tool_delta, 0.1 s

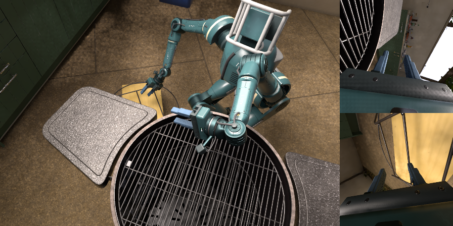R -160 1501 1108, -65 71 -29, 67 71 24, 55. L 25 779 482, -83 30 48, -22 -95 23, 40. Camera 1874, 0 85 53, 100 0 0

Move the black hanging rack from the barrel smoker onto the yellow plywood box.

R500497497500500500500 L500500500
